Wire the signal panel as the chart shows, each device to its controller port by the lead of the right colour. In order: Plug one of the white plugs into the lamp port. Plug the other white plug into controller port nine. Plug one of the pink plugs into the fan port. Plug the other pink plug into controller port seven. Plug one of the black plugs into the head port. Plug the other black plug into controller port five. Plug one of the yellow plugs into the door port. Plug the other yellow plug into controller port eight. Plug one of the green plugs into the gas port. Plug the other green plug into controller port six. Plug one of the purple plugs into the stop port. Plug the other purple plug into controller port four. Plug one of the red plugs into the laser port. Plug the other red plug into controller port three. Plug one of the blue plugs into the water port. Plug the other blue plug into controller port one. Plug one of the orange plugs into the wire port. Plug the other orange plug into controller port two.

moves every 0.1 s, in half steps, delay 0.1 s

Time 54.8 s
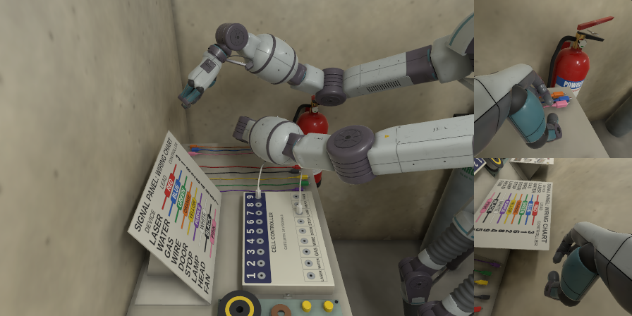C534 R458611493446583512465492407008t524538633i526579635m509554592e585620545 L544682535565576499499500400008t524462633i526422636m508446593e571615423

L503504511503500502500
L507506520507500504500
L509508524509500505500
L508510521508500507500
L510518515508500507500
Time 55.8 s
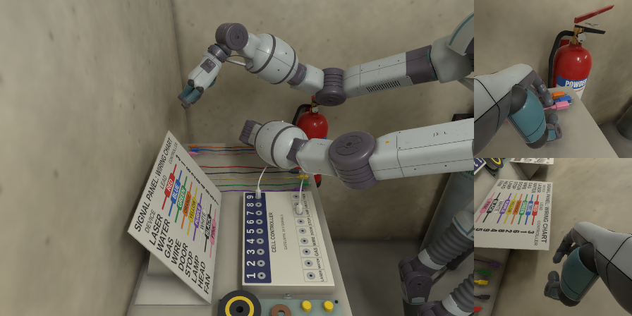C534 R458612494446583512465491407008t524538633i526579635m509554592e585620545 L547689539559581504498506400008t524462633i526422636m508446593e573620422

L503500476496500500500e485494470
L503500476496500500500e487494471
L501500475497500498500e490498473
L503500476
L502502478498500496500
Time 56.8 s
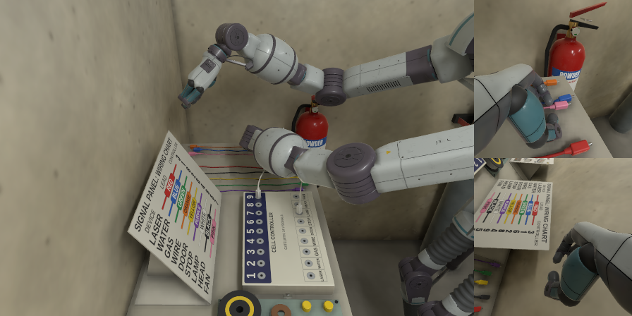C534 R458611494446583512465491407008t524538633i526579635m509554592e585620545 L548689529561579501498502400008t524462633i526422635m508446593e569620411

L500500500i499500500
hold
hold
hold
L500500504t500504500i499495501
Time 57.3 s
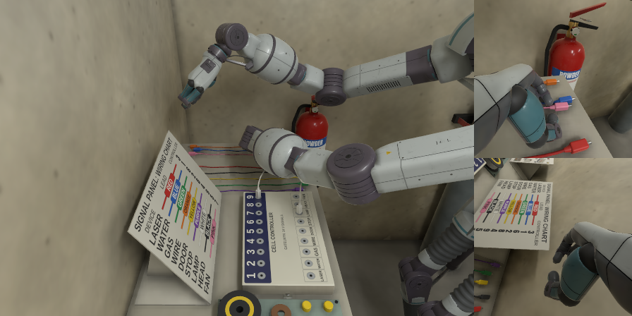C534 R458611494446583512465492407008t524538633i526579635m509554592e585620545 L548689528561579500498502400008t524462633i526422635m508446593e569620411

L500500507t500507500i498491501
L500500512t500510502i498487500
L500500512t500510501i497485499
L500500512i498488499
L498502511t500503498i498493499
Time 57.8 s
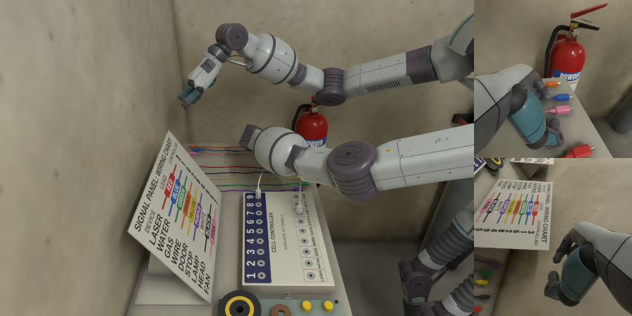C534 R458612494446583512465492407008t524538633i526579635m509554592e585620545 L548688531562579500498502400029t524474634i524404635m508446593e570620414

L500502512t500501499
L500500512i499500500
L499500509i499502501
L499500506i499503501
Li500504501
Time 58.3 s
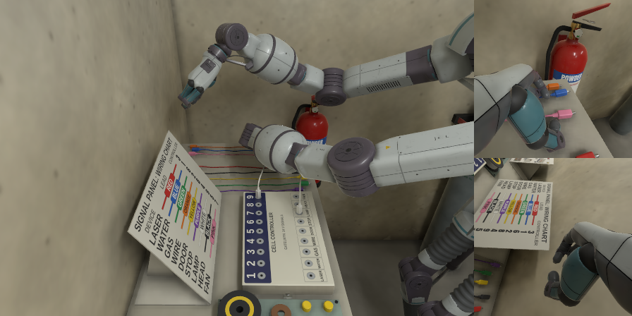C534 R458611494446583512465492407008t524538633i526579635m509554592e585620545 L548689533562579500498502400030t524475633i524404635m508446593e571620417

Li500504500
hold
Li500503500
hold
hold
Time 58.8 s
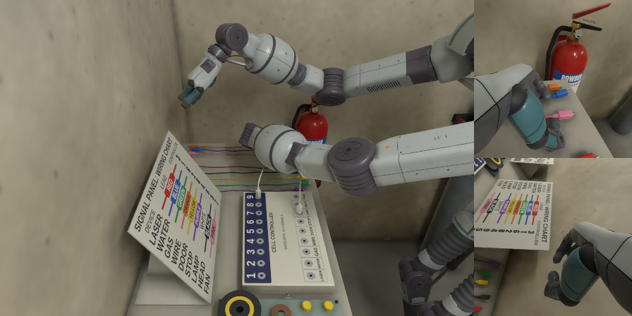C534 R458611494446583512465492407008t524538633i526579635m509554592e585620545 L548688534562579501498502400028t524475633i524408635m508446593e571620417

hold
L500496496500502500500t500497500i500503500
L500490493498506499500t500493500i501507500
L501490491498508499500t500490500i501509500
L502494492498508499500t500490500
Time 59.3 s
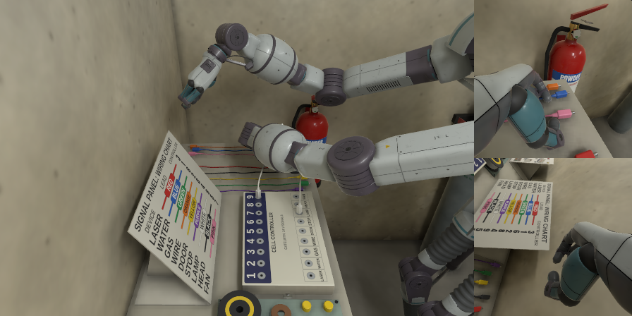C534 R458611493446583512465492407008t524538633i526579635m509554592e585620545 L548687532562579498495501400018t524469633i525415635m508446593e570619418

L506500490497506498500t500493500i501505500
L508500491497506498500t500502500i500501500
L511500493498506499500t500503498i501505498m500500499
L516502496t500504500i500501500m500500501e497498493
L518504497t500499500i500502500e497500489
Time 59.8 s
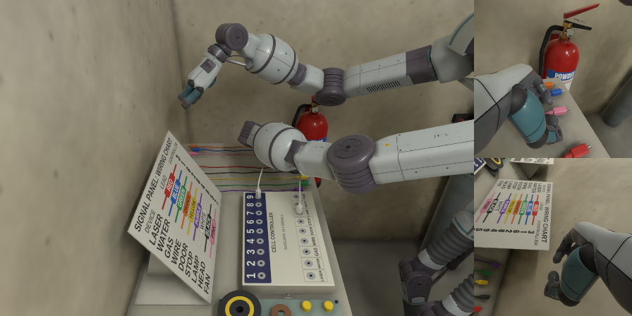C534 R458611494446583512465492407008t524538633i526579635m509554592e585620545 L550687530562578494490500400012t524466633i526421634m508446592e570618418

L516506500t500496501i500500501m500500501e499502490
L509508501t500497500e500506496
L504510500t501494498i501507498m500500497
L498508499t500500499i500501500m500500499
L500506500t500500499i500501500
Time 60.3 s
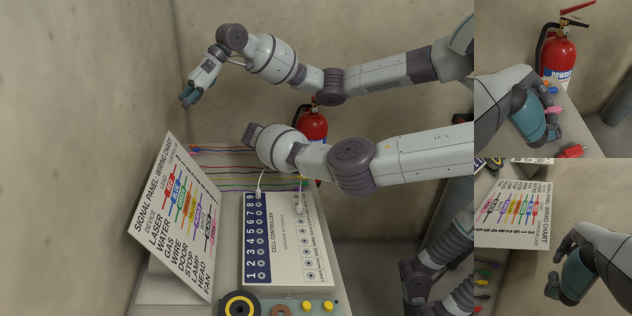C534 R458612494446583512465492407008t524538633i526579635m509554592e585620545 L553689530562578494490500400006t525461632i527425634m508446592e570619416

L500504500t499501501i499497501m500500501
R500500500 Lt500500501m500500501
hold
Lt500500501
hold
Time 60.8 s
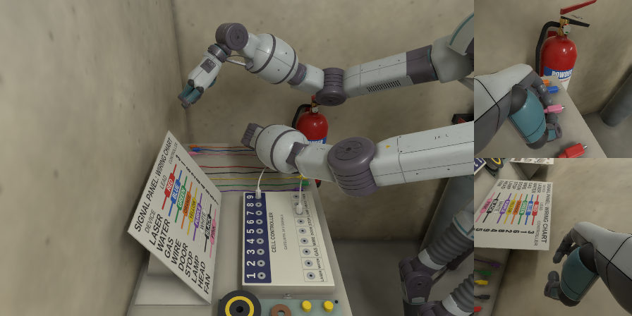C534 R458611494446583512465492407008t524538633i526579635m509554592e585620545 L553689530562578494490500400007t525462632i526422635m508446593e571619417

Lt499500501
Lt499498501i500502500
Lt499496500i500505500
L500500500500498500500t499496500
Lt499496500i500505500
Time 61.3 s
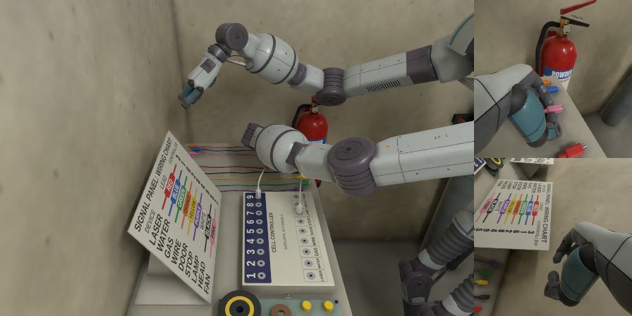C534 R458611494446583512465492407008t524538633i526579635m509554592e585620545 L553689530562578494491500400002t525459633i527426635m508446593e570619416

Lt499501500i500501500
Lt500497498i501504498m500500498
Lt501493497i502508496m500501496
Lt500494498i501506497
Lt500496499i500504499m500500496
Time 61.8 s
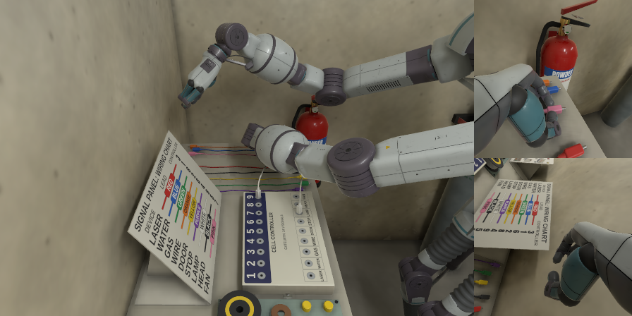C534 R458611494446583512465492407008t524538633i526579635m509554592e585620545 L553689530562578494491500400000t524458632i527428635m509447589e570619416

L501500498i500504498m500500496
L502484492501500503500t500495498i501506497m500500496
L504464481501500505500m500500496
L506452462501500510500t501494498i501507497m500500496
L513456440502500513500t501492497i501508496m500500496e465472400
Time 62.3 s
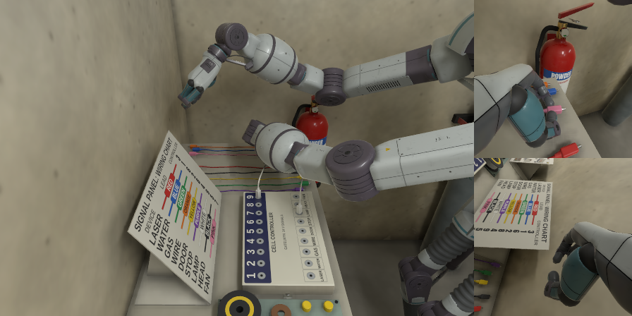C534 R458611494446583512465491407008t524538633i526579635m509554592e585620545 L553683526559581494491500400000t524457633i527428635m509446583e567617407

L517466421502502513500t502491496i502510495m500499497e468474385
L519476409502504513500t502490496i502511495m500499498e478478382
R502504501 L519480402503506514500t502488495i503512494m500498498e485480381
R502504504 L513478401503506518500t502487494i503513493e490472384
R507520511502502501500 L507478418501506517500e494472408
